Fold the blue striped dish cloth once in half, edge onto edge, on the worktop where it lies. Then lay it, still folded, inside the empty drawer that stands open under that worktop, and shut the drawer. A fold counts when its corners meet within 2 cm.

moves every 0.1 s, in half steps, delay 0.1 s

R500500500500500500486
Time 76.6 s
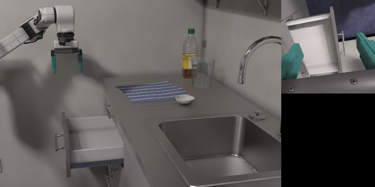C517 R423594641500600500402500478094e373556708

R510502507501494499500
R524506519501482496500
R543510536501468493500
R559514552502458490500
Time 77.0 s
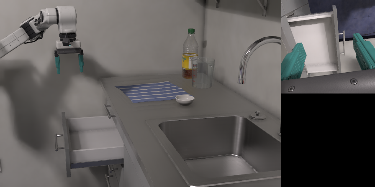C517 R426594644502600501405502470080e373556708

R571518562500450489500
R577518565500444486500
R578520566499442484500
R580518567499444484500
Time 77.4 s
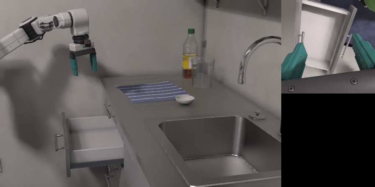C517 R441598657509600503423509437080e372557709

R580520567496444484500
R581520566495444483500
R580520567495442483500
R581518566493442482500
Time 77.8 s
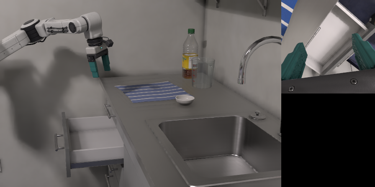C517 R458603672518598506456514411080e373560710

R581518566493444482500
R580518567490446481500
R580520567490446481500
R581522566489446480500
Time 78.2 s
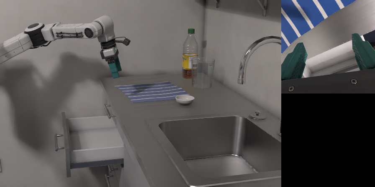C517 R475606686527596509497510401080e378564707

R580530565489452483500
R574540562490462484500
R566550553494474489500
R559554546496486493500
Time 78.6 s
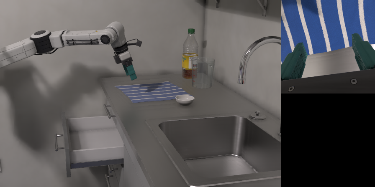C517 R491614700534593512529502404080e385571702

R546550536499494496500
R531540526
R518524513
hold
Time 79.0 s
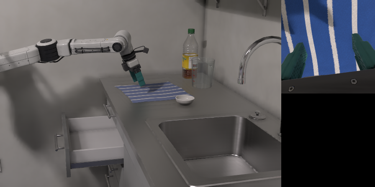C517 R499623707535593512534500406080e393580693

R503502500
hold
hold
R500502500
R500506500
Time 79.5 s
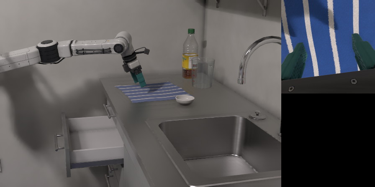C517 R500624708535593512533500406080e394581691

R499510499
R499510499
R500512500
R501512499
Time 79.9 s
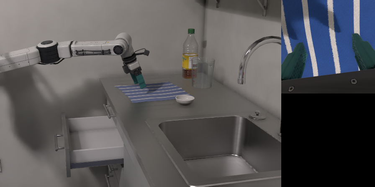C517 R499626707535593512533500406080e393582692

R501512499
R500510500
R500510500
R500510500
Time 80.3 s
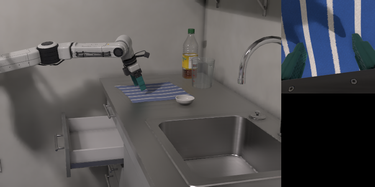C517 R500628707535593512533500406080e393583692

R499512499
R500512500
R500510500
R500510500
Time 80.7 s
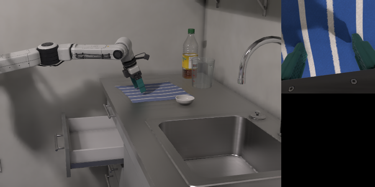C517 R500631708535593512533500406080e393584693

R500510500
R500512500
R500512500
R500500500
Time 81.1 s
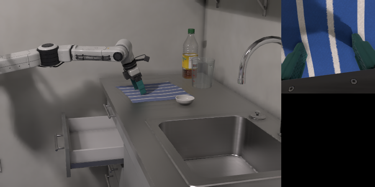C517 R500633707536593513533500406080e393585694

hold
hold
hold
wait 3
R497502500
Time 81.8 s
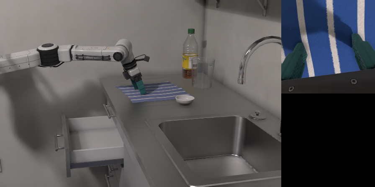C517 R500633707535593512533500406080e393585693

R486502505500504500500
R472502514500510500500
R456502521500514500500
R447502523500518500500
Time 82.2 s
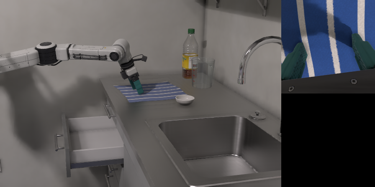C517 R496633709536593511529500404080e390585699

R443502525499520501500
R442502526499520501500
R440502525500520500500
R443502525500520500500
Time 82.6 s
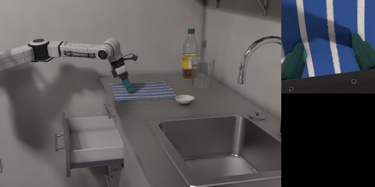C517 R484633714537593506516500401080e378583714

R452502522499518501500
R462502518500514503500
R477502508
hold
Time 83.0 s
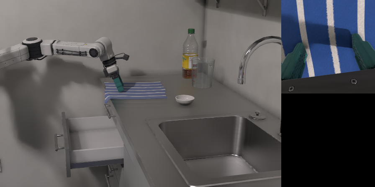C517 R475633718538593502505500400080e368583723

hold
hold
R499502501500500500500
hold
hold
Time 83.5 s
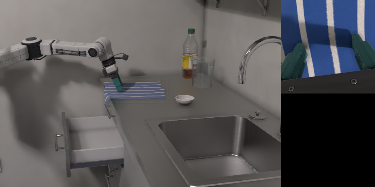C517 R474633718538593502504500400080e367583724

hold
R500484500
R497464503
R486454520499500507500
R474460542500500514460
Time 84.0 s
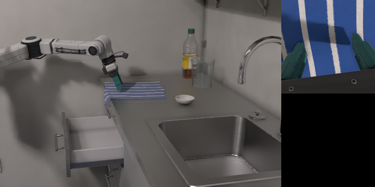C517 R474630718537593502504500400080e366581724

R464478558501500521460
R457498567500500525460
R452508574498500527500
R452508574498500527500
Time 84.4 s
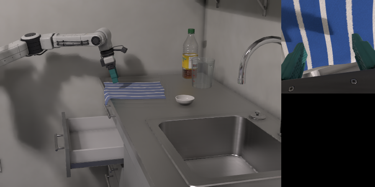C517 R467625730524597501504500400080e367577722

R454508570500500525463
R457510567501500524500
R465506553501500518500
R476504535500500514500
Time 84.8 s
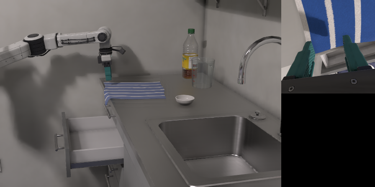C517 R457627745506600500504499400046e372578719

R487502518
hold
R499498501
hold
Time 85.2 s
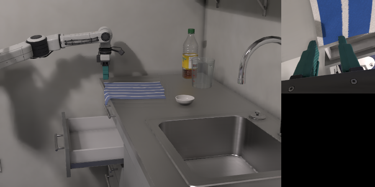C517 R454628750500600499504499400036e375579716

R500500500
R501512501
R500526503
R499530501
R499524501
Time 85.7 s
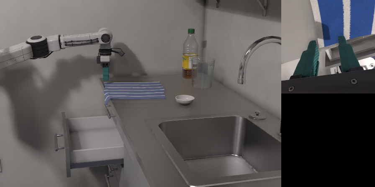C517 R454630750500600500504499400036e375580716

R500518500
R501514499501500501494
R500508494
R500506492500500500490
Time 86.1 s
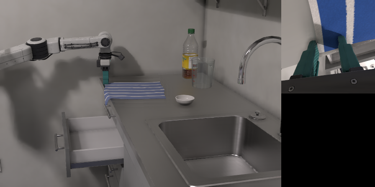C517 R454634750500600500504500400036e374582717

R500506492500500500490
R500506492500500500490
R500506492500500500490
R499506490500500500490
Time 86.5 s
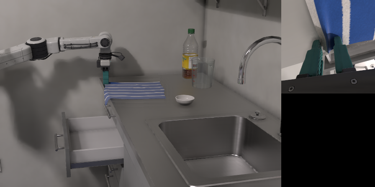C517 R454634749500600500504500400023e374582718

R499506490500500500493
R500506492
R500506494
hold
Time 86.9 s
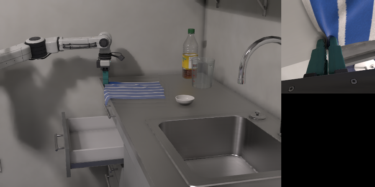C517 R454634747500600500504500400009e372581719

hold
R500506497499500501495
R500506497499500501495
hold
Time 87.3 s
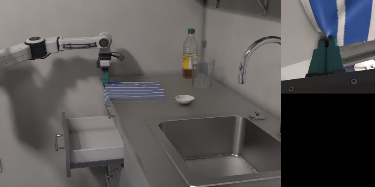C517 R454634747500600500504500400003e372581719

R500506497
hold
hold
hold
R500506497
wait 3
R499486490
R500466480
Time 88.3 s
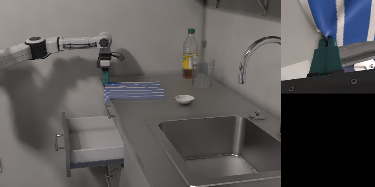C517 R454634746500600500504500400003e373581719

R502446470
R503442460
R503442446
R504448438
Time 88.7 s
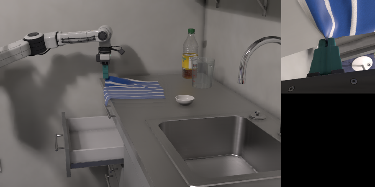C517 R454624739500600500504500400003e372576718

R505448434
R505450434
R505450434
R505454436
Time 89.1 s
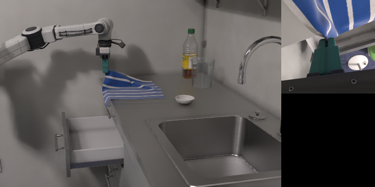C517 R456613725500600500504500400003e371569716

R503462446
R503472460
R502486479
hold
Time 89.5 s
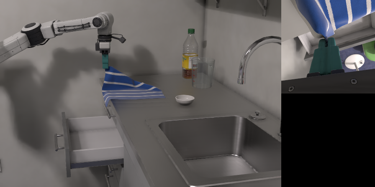C517 R456606715500600500504500400003e372564713

hold
R500498500
hold
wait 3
R484504496500496500500
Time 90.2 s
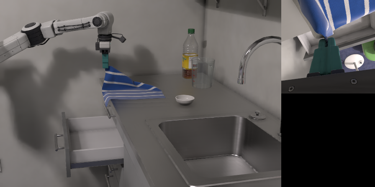C517 R456605715500600500504500400003e372564713

R472512488500494500500
R478524474500494500500
R492534460500496500500
R499540453
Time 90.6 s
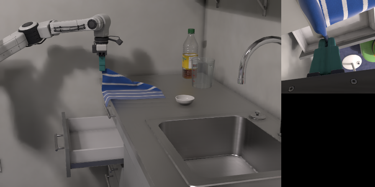C517 R453609711500600500508500400003e368563716

R502542453500498500500
R505542453
R505542453
R503542452500498500500
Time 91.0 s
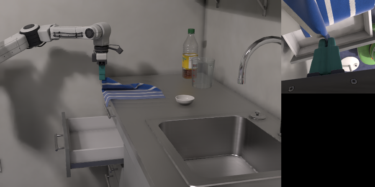C517 R453618701500600500509500400003e369566717

R503542452
R503540455499498499500
R503540455
R502534462
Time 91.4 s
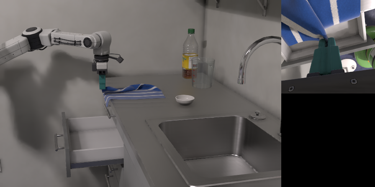C517 R454627692500600500511500401003e371569716

R503526472500500500527
R502514484
hold
hold
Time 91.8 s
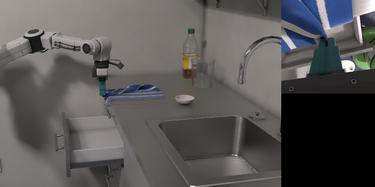C517 R455632686500600500511500401003e373572715

hold
hold
hold
hold
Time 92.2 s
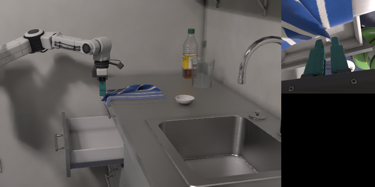C517 R455632686500600500511500401019e373572715

hold
hold
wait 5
R500482497500500500506
R503462494
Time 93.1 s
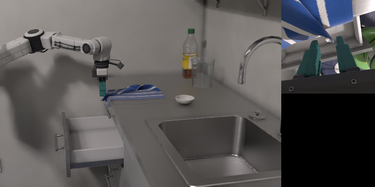C517 R455631686500600500511500401030e373572715

R514442500501498496500
R528438514502498490500
R546454542503498483500
R560480567503498477500
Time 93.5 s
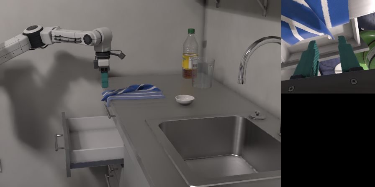C517 R459620688505600501512500401036e374567713

R568494581503498475500
R570498583505498473500
R571498581505496473500
R571498581505496473500
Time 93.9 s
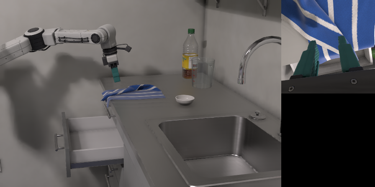C517 R473618705523597503513500401036e374570714

R570498583505498473500
R570496583503498472500
R570496583503496472500
R566500581505498473500
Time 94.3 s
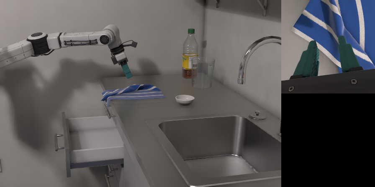C517 R487618723540591506516500401036e378575712

R547512580504498479500
R527524574503498486500
R512528555
R504524535501500496500
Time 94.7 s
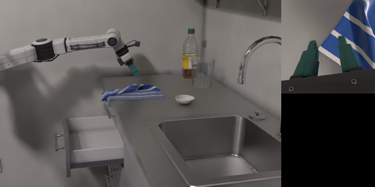C517 R495621739551586509517500401036e384582707

R500512517
hold
hold
R500500500
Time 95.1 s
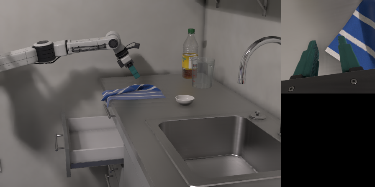C517 R496623742552585509517500401036e385584706

R500502500
R502516490499500504500
R504530482499500507500
R504538482
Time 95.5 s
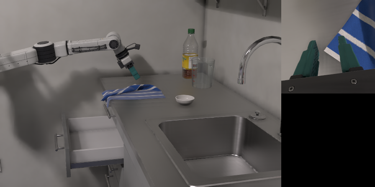C517 R496625741551586508517500401036e386584705

R501538493500500503500
R499530499
R501520496500500500494
R500510497
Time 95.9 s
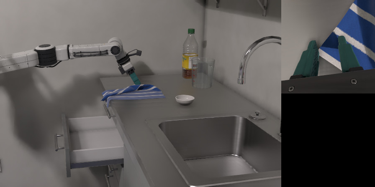C517 R496632739549587508517500401036e387588704

R500506494500500500490
R502506490500500500490
R502506487499502501490
R502506490499502501490
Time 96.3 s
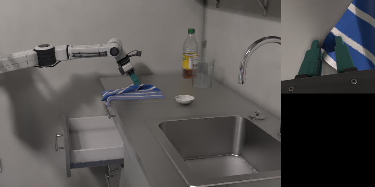C517 R497633738550586509517500401026e386588706

R502506490500500500490
R500506489500500500490
R500506489
hold
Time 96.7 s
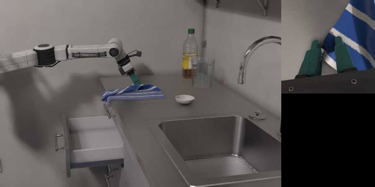C517 R497633736550586509517500401022e385588706

R500506497499500501492
R500506497499500501492
R500506497500500500492
R500506497500500500492
